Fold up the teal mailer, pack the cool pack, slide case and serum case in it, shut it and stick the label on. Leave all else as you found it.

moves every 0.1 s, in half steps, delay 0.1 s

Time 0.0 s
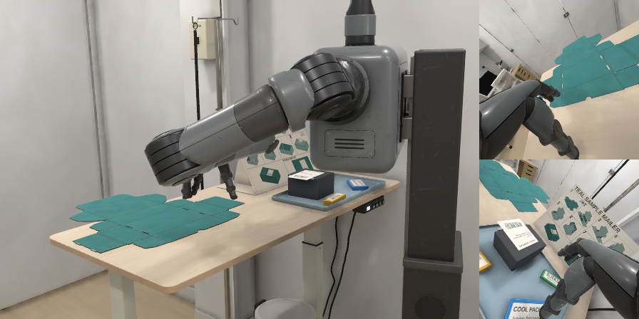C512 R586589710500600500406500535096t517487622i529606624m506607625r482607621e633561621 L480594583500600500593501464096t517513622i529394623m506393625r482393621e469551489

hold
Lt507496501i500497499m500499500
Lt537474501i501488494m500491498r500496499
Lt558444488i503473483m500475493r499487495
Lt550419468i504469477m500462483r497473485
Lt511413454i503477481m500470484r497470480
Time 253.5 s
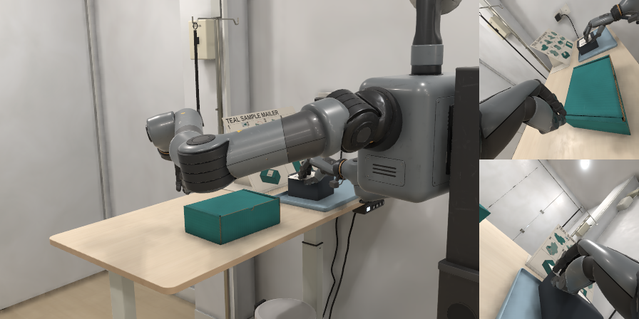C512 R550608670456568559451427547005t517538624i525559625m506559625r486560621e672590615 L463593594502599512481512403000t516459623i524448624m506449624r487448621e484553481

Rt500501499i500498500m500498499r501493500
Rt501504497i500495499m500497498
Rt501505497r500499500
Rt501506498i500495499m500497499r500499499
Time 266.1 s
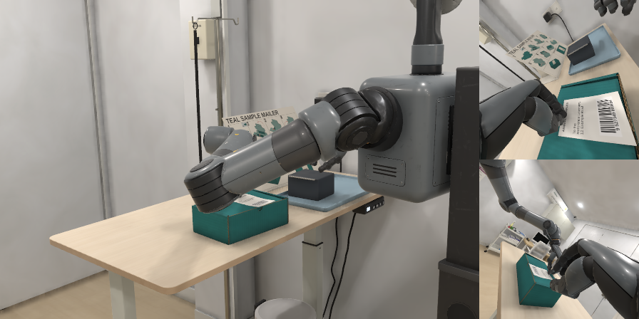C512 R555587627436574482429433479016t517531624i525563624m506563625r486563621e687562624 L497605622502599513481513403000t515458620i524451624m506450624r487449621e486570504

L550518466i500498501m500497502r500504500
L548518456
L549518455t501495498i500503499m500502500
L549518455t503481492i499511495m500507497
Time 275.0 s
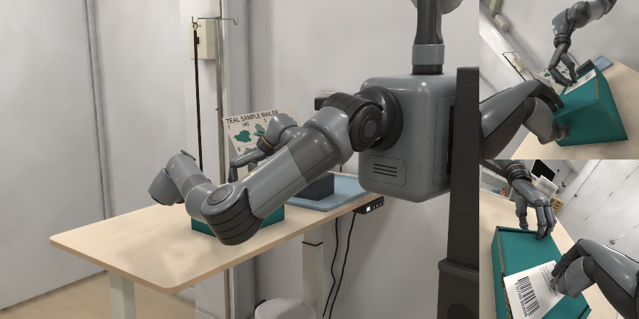C512 R498605627488599502401488508002t517533623i524551624m506551625r487552621e616559643 L474609601518584552470555422037t517479623i526427624m506425625r485427621e495576479

R527522478t500505500 Lm500508499
R534520469t501502501
R543518465t501501501
R545516465t502504499i500494498m500497499e536508504
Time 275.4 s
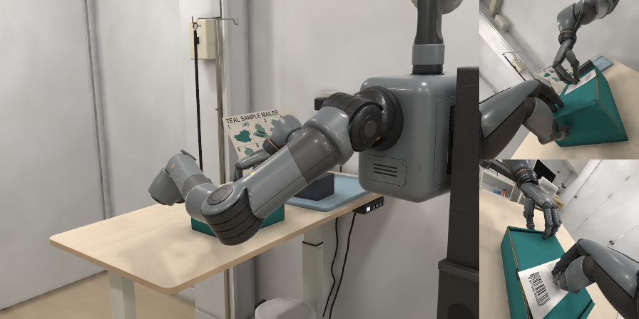C512 R504605622487599502401487508000t516543622i524553625m506552625r487552621e622562644 L474609601518584552470555422037t517479623i526427624m506426625r485427621e495576479

R538516467497500497500t504518492i499486494m500492496
R524516463t506529484i498478490m500488494 Lm500508499
R506514465t506529482i498477488m500487493
R483516480t507529483i498478489m500488494
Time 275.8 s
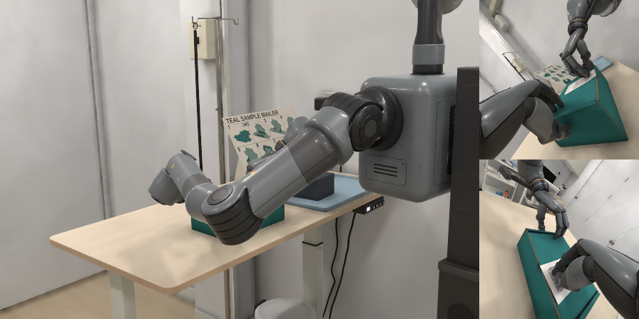C512 R510605614487599502401486508000t515546621i524551625m506551624r487552621e625563644 L475609601518584552470555422036t517479623i526427624m506426624r485427621e495576479

R463516500 Lm500508499
R455516519
R454514532 Lm500509499
R456514539
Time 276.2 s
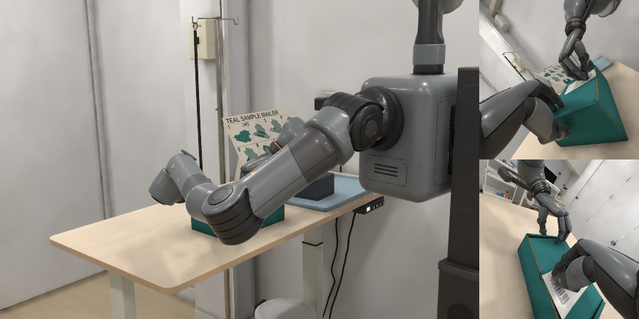C512 R502606616487599501401487508000t515546621i524551624m506550624r487552621e618563642 L474609601518584552470555422037t517479623i526427624m506426625r485427621e495576480

R459514542
R467514545 Lm500510499
R481516547
R507516548e516490509
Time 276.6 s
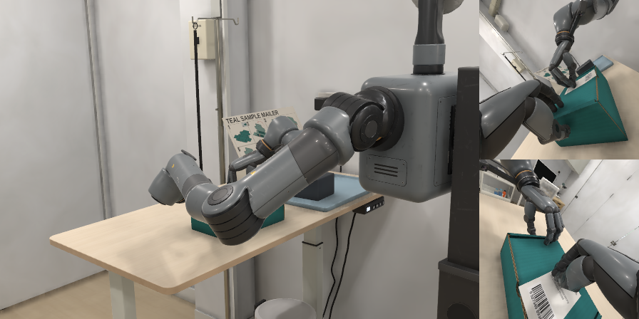C512 R496605622487599501401487507000t515546621i524551624m506550624r487552621e614561642 L474609601518584552470555422037t517479623i526427624m506426625r485427621e495576479

R526518546e535490514
R540518534 Lm500511497
R545518515t505523487i499483492m500492496 L500518503
R545518494t504516491i499487494m500494497 Lm500511497
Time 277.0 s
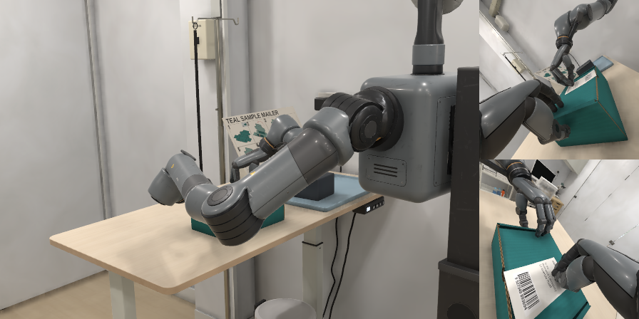C512 R503605629486599502401486507000t515547621i524551625m506552624r487552621e621559645 L475609601518584552470555422036t517479623i526427624m506427625r485427621e495576480

R545518475t502508495i499492496m500496498
R543516465t501500499i500497499m500498500 L498518496m500510498
R543514465t500495501i500501501m500501502
R543514465t500495501
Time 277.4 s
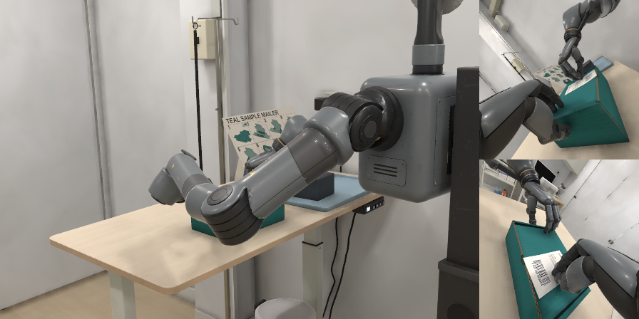C512 R511606624487599502401486508000t515544621i524552625m506552624r487552621e629561645 L475609601518584552470555422036t517479623i526427624m506427624r485427621e495576480

R537514471t501500500i500497499m500499500
R520516483t502515493i499488494m500494497
R507516495t505528486i498481490m500489495
Rt506530483i498480489m500489494
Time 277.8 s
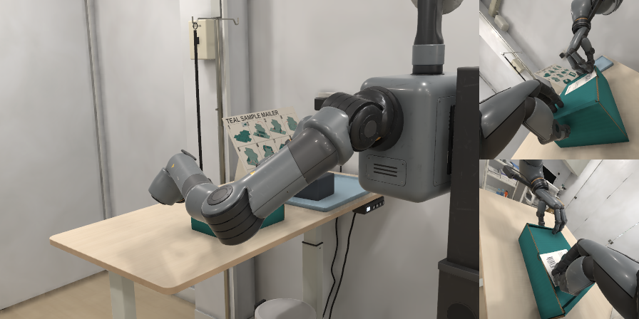C512 R516605619486599502401486508000t515545620i524551625m506552625r487552621e633562645 L475609601518584552470555422036t517479623i526427624m506427624r485427621e495576480

Rt506527485m500489494
R504500501t506523487i499483491m500491495r500502500 L495504490t500505501i500495501m500504499r500495500
R510460506500498500500t503502499i500501499m500506500r499514502 L482470472t500511500i501490500m500497499r499489500e491470479
R522426524500496506500t500473505i502522502m500527501r498525502 L471440451t500516500i501485500m500489500r499485500e491456464
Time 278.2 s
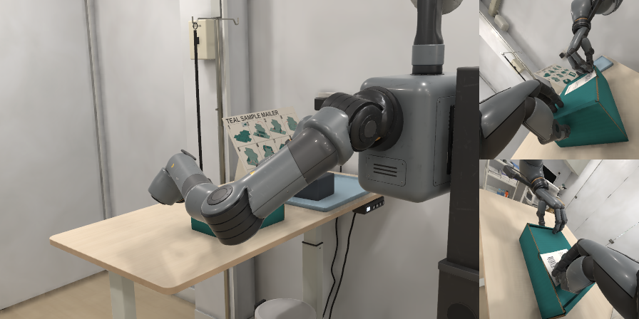C512 R517605619488599501401487508000t514547619i524551624m506553625r487553621e634560646 L474608600518584551470554421039t517482624i526424625m506429624r485424621e494574477

R545428546t500461505i503533502m500532501r497534499 L469430432i501488500m500483501r499488500e501458456
R566446564499498504500t502460503i503533500m500524500 L472438421m500486501e510464451
R571456574499498507500m500515499r499513498 L471444420e513466454
R569464577500498506500r500505499 L475456434
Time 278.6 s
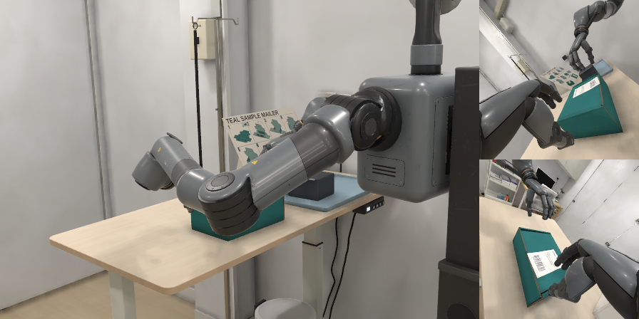C512 R528590630483598501402483506058t516510624i527585626m506584625r484587621e651548647 L467594584518585550470553421068t517496623i527410625m506412625r484410621e496565467

R567466575499498504500t500496500 L484478466
R556470561499498504500i500501500
R531484534
hold
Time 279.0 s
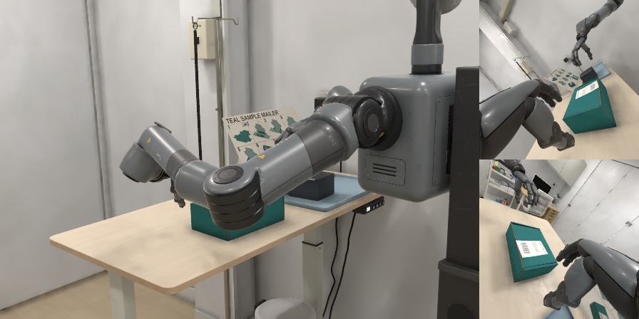C512 R541583644478598501402478504070t517503624i527590625m506590625r484590621e665537644 L464590578518585550470553421070t517496623i527410625m506410625r484410621e497564464

R499502502
hold
hold
L501500498
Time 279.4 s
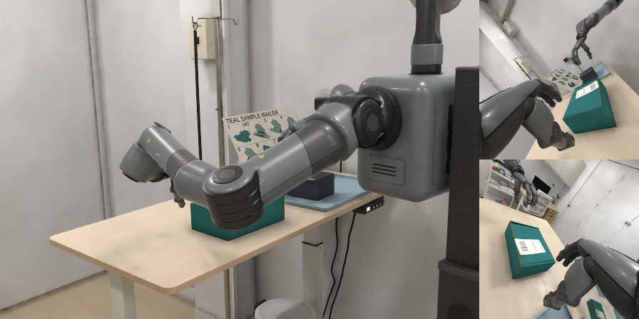C512 R541583645479598501402479504070t517503624i527590625m506590625r484590621e665537644 L464590578518585550470553421070t517496623i527410625m506410625r484410621e497564465

R503502500
L501500498
hold
hold
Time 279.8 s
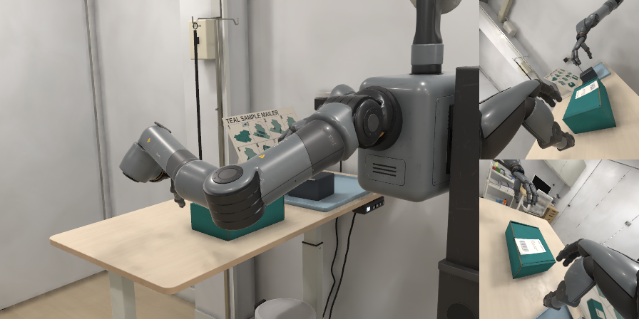C512 R541583645479598501402479504070t517503624i527590625m506590625r484590621e665537644 L464590578518585550470553421070t517496623i527410625m506410625r484410621e497564464

hold
hold
hold
hold
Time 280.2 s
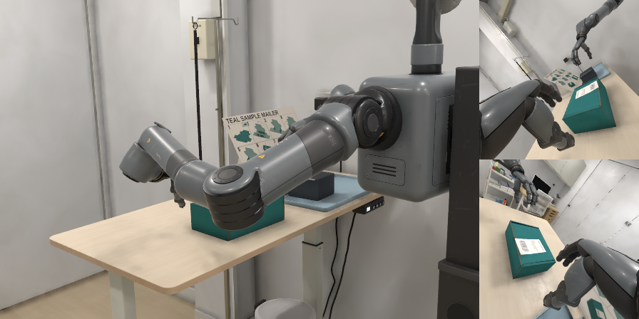C512 R541583645479598501402479504070t517503624i527590625m506590625r484590621e665537644 L464590578518585550470553421070t517496623i527410625m506410625r484410621e497564464

hold
hold
hold
hold
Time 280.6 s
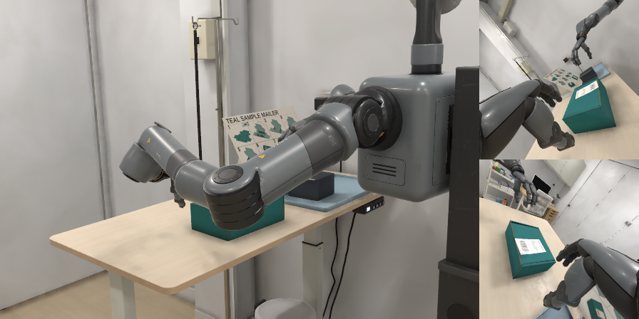C512 R541583645479598501402479504070t517503624i527590625m506590625r484590621e665537644 L464590578518585550470553421070t517496623i527410625m506410625r484410621e497564464

done
